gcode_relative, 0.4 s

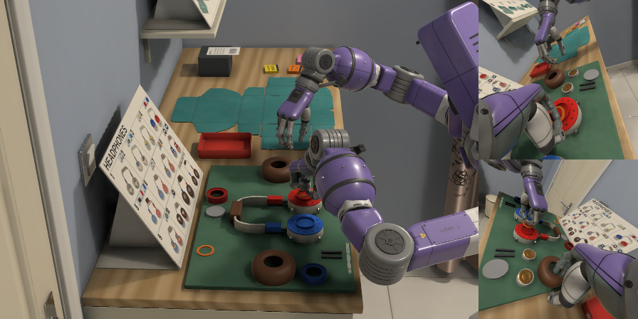R 546 -258 88, 3 3 -100, 63 77 4, 38, tips 15 20 124, 24 73 125, 6 73 126, -10 41 66. L 509 -29 55, 0 0 -100, -52 85 0, 0, tips 18 -38 106, 19 -53 108, 6 -43 68, -10 -41 60. Base. Camera 537 1467 988, 8 -87 -48, -100 -8 -3

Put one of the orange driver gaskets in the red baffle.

T1 G91 G1 X0.0 Y0.0 Z0.0 A0.0 B0.0 C0.0 S37.3
T2 G91 G1 X2.2 Y-12.0 Z-5.0
